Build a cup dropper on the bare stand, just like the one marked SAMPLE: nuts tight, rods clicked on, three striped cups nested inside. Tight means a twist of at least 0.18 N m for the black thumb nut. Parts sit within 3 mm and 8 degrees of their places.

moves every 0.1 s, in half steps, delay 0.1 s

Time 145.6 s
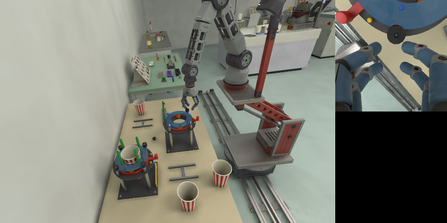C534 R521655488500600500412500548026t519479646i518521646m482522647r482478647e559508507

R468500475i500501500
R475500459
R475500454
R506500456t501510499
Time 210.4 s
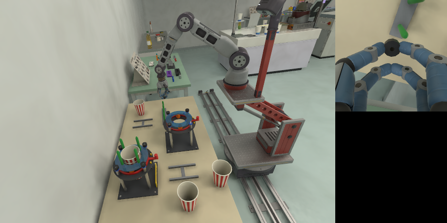C534 R476674563500600500405500468017t518485646i518518647m482505643r482495643e528533551

R546460388498566499500
R547464387498568499500
R546462388498568499500
R546462388498568499500
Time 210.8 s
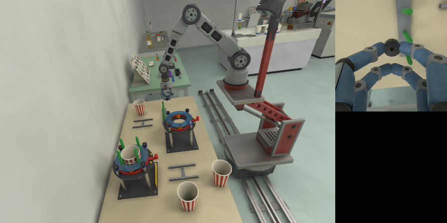C534 R486666539500600501401500515017t518485646i518518647m482505643r482495643e535523536

R546462388498566499500
R547464387498566499500
R549464388497568501500
R549462388497568501500
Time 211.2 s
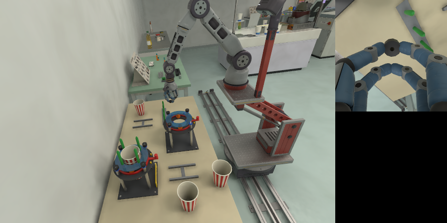C534 R495658516500600501419499559017t518485646i518518647m482505643r482495643e544515523

R546462388498568499500
R546464388498568499500
R547466387498568499500
R548472385497568498500
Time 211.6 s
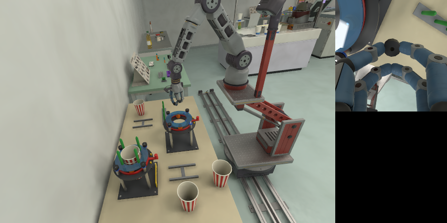C534 R504651493499600501456499590017t518485646i518518647m482505643r482495643e555510511

R549482383497570498500
R549492383498572499500
R550496381498572499500
R549498383498570499500
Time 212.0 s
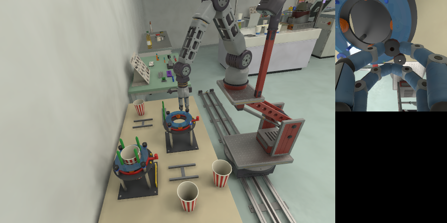C534 R514648468500600501505499600017t518485646i518518647m482505643r482495643e561510499

R549498388498568499500
R541504401498560499500
R532508422498546499500
R519516453498528499500
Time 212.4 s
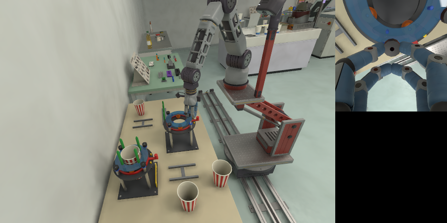C534 R522649448500600501546499589017t518485646i518518647m482505643r482495643e565512489

R509520480497514501500
R503516495
hold
hold
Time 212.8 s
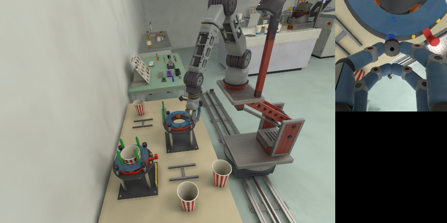C534 R524652445500600500551500586017t518485646i518518647m482505643r482495643e565514486

R499500502
hold
hold
R498502499
R494504499
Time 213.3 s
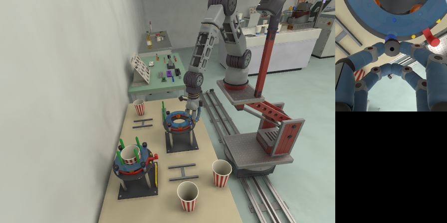C534 R523652445500600500551500586017t518485646i518518647m482505643r482495643e564514486

R493508501
R497510501
R500512500
R500512500
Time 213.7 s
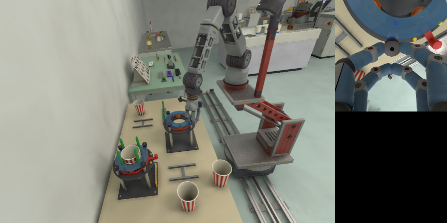C534 R523654445500600500551501586017t518485646i518518647m482505643r482495643e563515485

R500510500t500526487
R500510500
R500508500
hold
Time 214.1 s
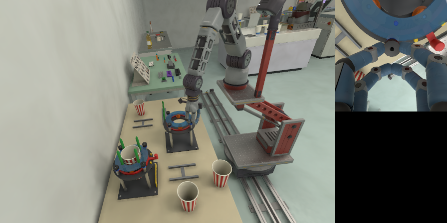C534 R523656445500600500551500586017t518485646i518518646m482505643r482495643e562516484

hold
R500500500t500514494i500478491m500486493r500514493
R500498500t500501500i500499500m500499500r500501500
Rt500499500i500501500m500501500r500499500
R498500499
R493500487t500500499m500500499r500500499
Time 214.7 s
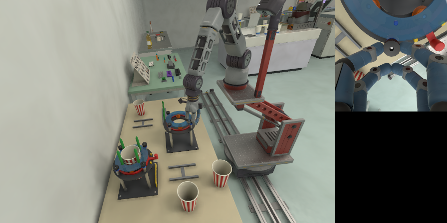C534 R523655445500600500551500586022t518483647i518520647m482507643r482493644e562516484

R490500476t500500499i500500499m500500499r500500499
R505500471t500495500i500502499m500504500r500496500
R525500475500500500500i500498498m500510502r500489502
R538500505i500494498m500512503r500488503
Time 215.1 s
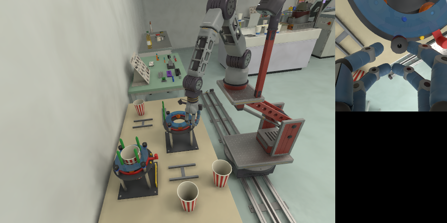C534 R524655440500600500551500586034t518479646i518529647m482511643r482489644e563517482

R533500539i500494499m500510503r500490503
R506500547m500506502
R475500532m500503501r500497501
R460502526t501501500i500498500
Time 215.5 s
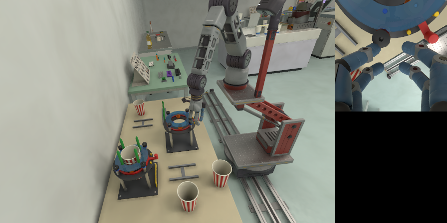C534 R526655447499600500551501586035t517473648i518524646m482521646r482480647e564514485

R456502526m500501500
R460502494t502509498m500501500r500499500
R468500459t501508498
R495500451t500501499
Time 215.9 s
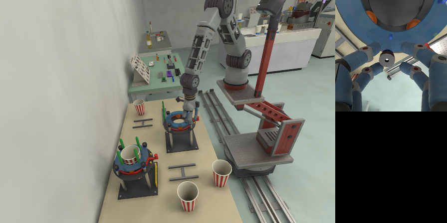C534 R518655446500600500551500586027t519480646i518522646m482522646r482478647e560517485

R523500467t499499500
R540500474t499498501i500499500
R546500475i500492499
R542500507i500488498
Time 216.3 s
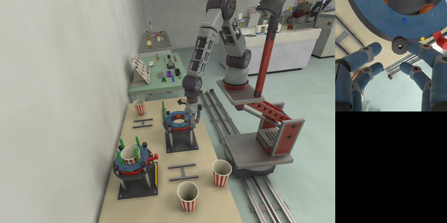C534 R524655440500600500551500586035t518478647i518529648m482522646r482478647e563517482

R532500541i500489498
R505500549i500497500
R475500532i500501500
R460500526
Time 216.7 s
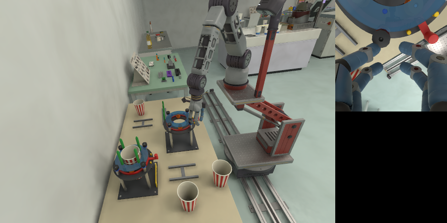C534 R526655447499600500551501586031t517473648i518520646m482522646r482478647e564514485

R457502524t502506498i500502500
R460502494t502509497
R467502461t501508498
R494500453t500501500
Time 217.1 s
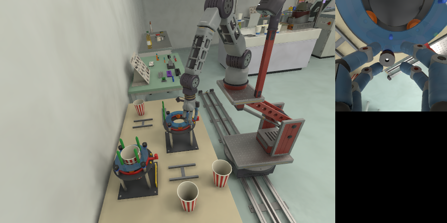C534 R518655446500600500551500586026t519480646i518522646m482522646r482478647e560517485

R526500466t499499501
R540498474t499498501
R544500474i500493499
R540500506t500499500i500488498
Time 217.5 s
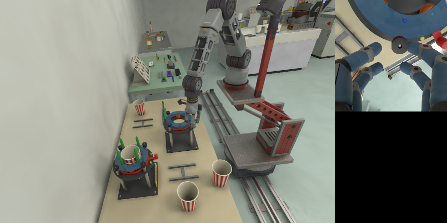C534 R524655440500600500551500586035t518479647i518529648m482522646r482478647e563517482

R535500540i500489498
R505500549i500497500
R474500534i500501500
R459500525
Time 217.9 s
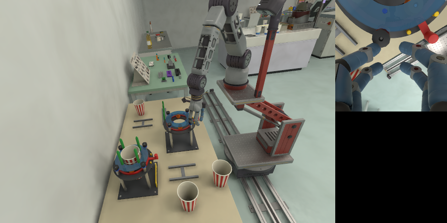C534 R526655447499600500551501586032t517473648i518520646m482522646r482478647e564514485

R457502524t501506499
R460502494t501509498
R467500461t501507498
R495500451t500501500
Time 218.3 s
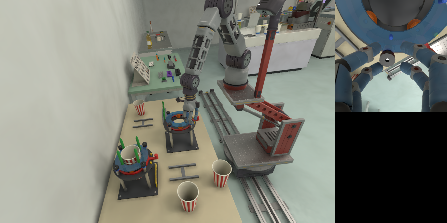C534 R518655446500600500551500586026t518479646i518522646m482522646r482478647e560517485

R526500466t500499500
R541500475
R546500475t500499500i500492499
R540500506i500488498
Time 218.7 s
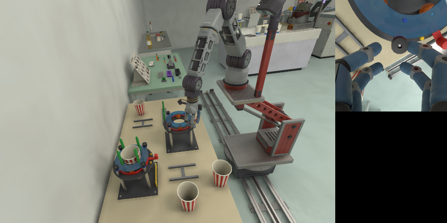C534 R524656440500600500551500586034t518479646i518529648m482522646r482478647e563517482

R532500541i500489498
R505500549i500498500
R475500532
R459500525i500502501
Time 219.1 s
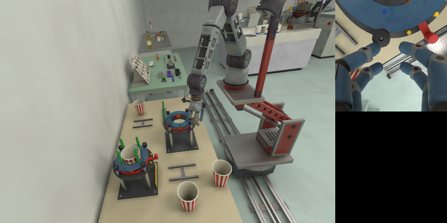C534 R526655447499600500551501586032t517473647i518520646m482522646r482478647e564514485

R457502524t501506499i500502500
R462502495t501509499
R467500461t501507499
R492500452t500501500
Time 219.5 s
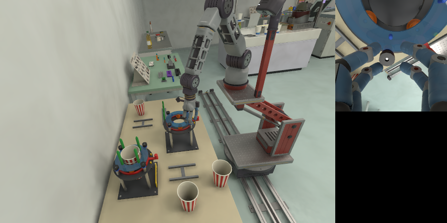C534 R518655446500600500551500586026t519480647i518522646m482522646r482478647e560517485

R524500465t500498500
R541500475
R546500475i500492499
R540500506i500488498
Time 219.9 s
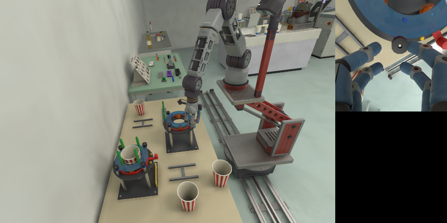C534 R524655440500600500551500586035t519478647i518529648m482522646r482478647e563517482

R533500539i500489498
R505500549i500497500
R476500535i500501500
R460500526
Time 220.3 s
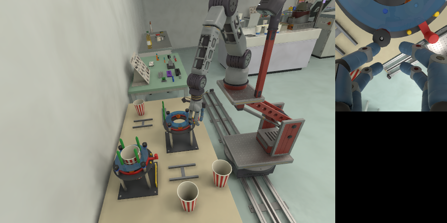C534 R526655447499600500551501586032t518472648i518520646m482522646r482478647e564514486

R457502524t501507499i500502500
R460502494t501510498
R468500459t500508498
R495500451t500501499
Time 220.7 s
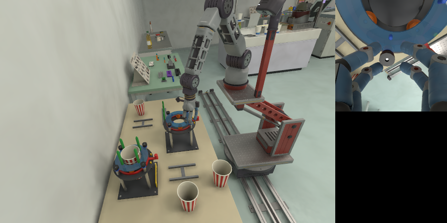C534 R518655446500600500551500586026t519480646i518522646m482522646r482478647e560517485

R523500467t500498500
R541500475
R546500475i500492499
R540500506i500488498
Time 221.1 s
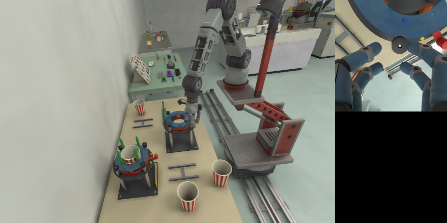C534 R524655440500600500551500586034t519478646i518529648m482522646r482478647e563517482

R532500541i500489498
R506500547i500497500
R477500533i500501500
R459502528t500501500
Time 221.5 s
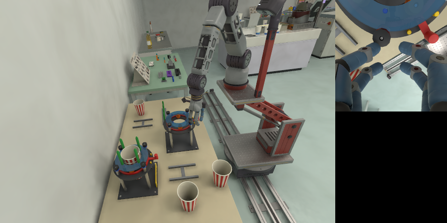C534 R526655447499600500551501586031t518473647i518520646m482522646r482478647e564514485

R456502526t501506499i500502500
R460502494t501509498
R468500459t500507499
R495500451t500501500
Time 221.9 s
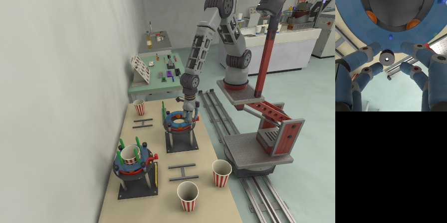C534 R518655446500600500551500586027t519479646i518522646m482522646r482478647e560517485

R523500467
R540500474t500498500
R543500471i500493499
R526500478i500488498
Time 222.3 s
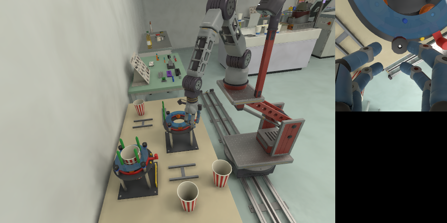C534 R524655440500600500551500586036t519478646i518530648m482522646r482478647e563517482

R509500491i500488498
Ri500496499
Ri500501500
R503500504
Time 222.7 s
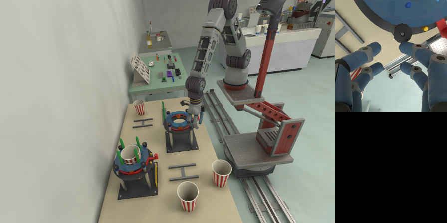C534 R525655439500600500551500586027t519478646i518520646m482522646r482478647e564517481

R515500527
R523500549
R505500549
R475500532
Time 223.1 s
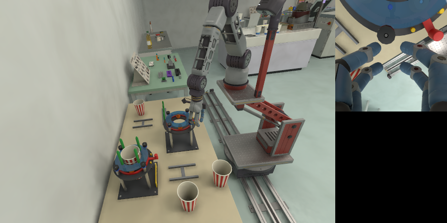C534 R528655446500600500551500586030t518476647i518522646m482522646r482478647e565514485

R459500525
R457502524t501506499
R460502494t501509499
R468500459t501507499
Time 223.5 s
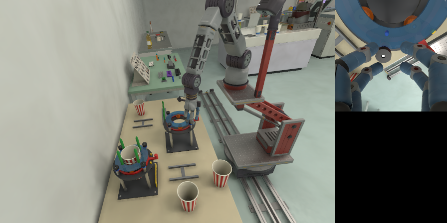C534 R519655449500600500551500586028t518478647i518522646m482522646r482478647e561516487

R494500453t500501500
R525500468
R540500474t499498500
R546500475t500499500i500493499
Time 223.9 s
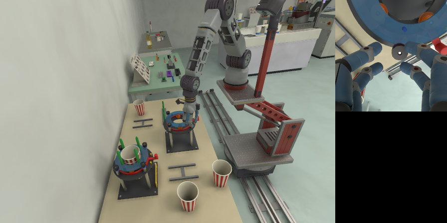C534 R522655442500600501551500586037t518479647i518531648m482522646r482478647e562517483

R541500504i500488498
R533500539i500489498
R505500549i500497500
R476500535i500501500
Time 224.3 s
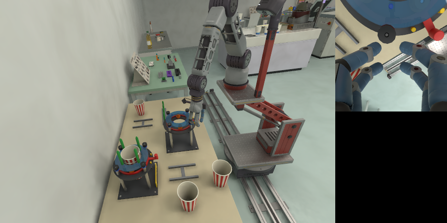C534 R528655446500600500551500586027t518477647i518520646m482522646r482478647e565514485

R460500526
R457502524t501506499i500502500
R460502494t501509498
R465500460t500508498
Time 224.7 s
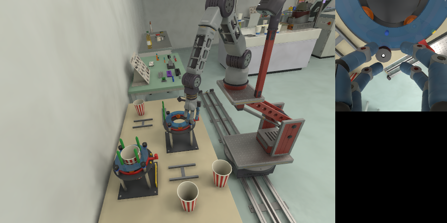C534 R520655449500600500551500586028t519478647i518522646m482522646r482478647e561516487

R494500453t500501499
R526500466t500499500
R541500475t500498501
R544500474i500493499
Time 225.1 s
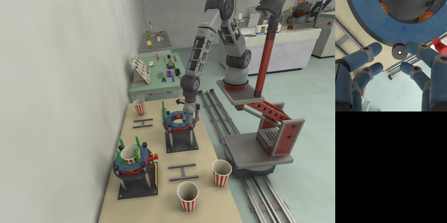C534 R522655442500600501551500586037t519479646i518531648m482522646r482478647e562517483

R540500506i500488498
R533500539i500489498
R505500549i500497500
R475500532i500501500
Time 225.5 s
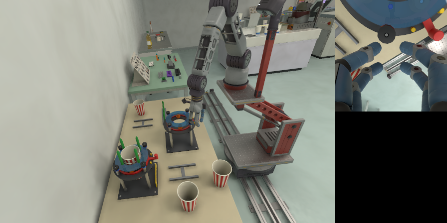C534 R528655446500600500551500586027t518477647i518520646m482522646r482478647e565514485

R460500526
R457502524
R458502497t502509498
R467502461t501507498
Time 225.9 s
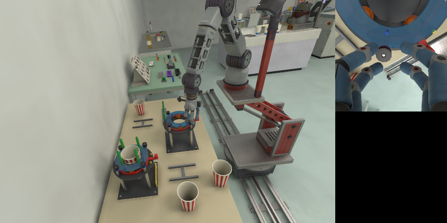C534 R520655449500600500551500586028t519478647i518522646m482522646r482478647e561516487

R494500453t500501499
R524500470
R531498497
R533500511500494500500t500499501i500497500
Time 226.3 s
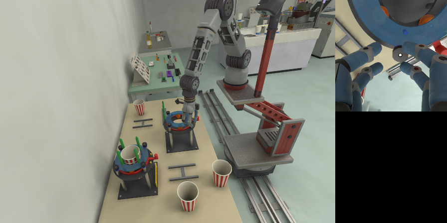C534 R520655444500600500551500586032t519479646i518526647m482522646r482478647e561517484

R524500518500454500500i500495499
R509502521501410498500i500496499
R502500522500384500500i500499500
R498500520500380500500
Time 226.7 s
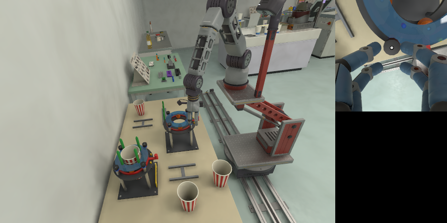C534 R523656447500600500499500600028t519478647i518522646m482522646r482478647e563515485

R495498518500380500500
R493500517502388501500
R493500512502426501500
hold
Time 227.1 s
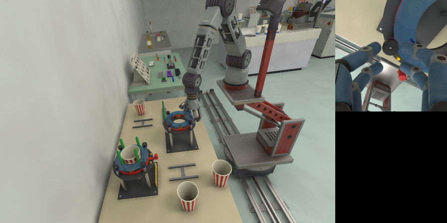C534 R522655451500600500432500573028t519478647i518522647m482522646r482478647e562515487

hold
R501500498500500500500
hold
R500500500500498500500t500503500i500498500m500499500r500502500
